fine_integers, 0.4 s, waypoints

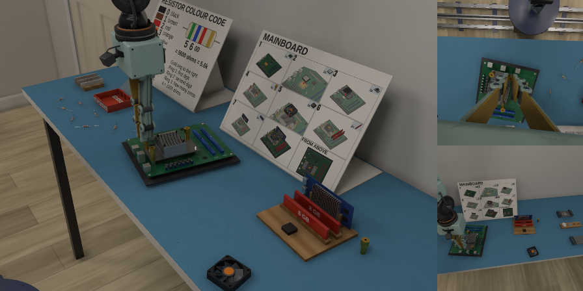R 526 -231 90, 0 1 -100, 13 99 1, 13. Camera 75 -1125 632, 52 68 -51, 79 -61 0
52642,-23109,9015,-2074,-31321,-115,1271

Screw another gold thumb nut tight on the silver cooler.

52643,-23109,9015,-2094,-31319,-111,2811
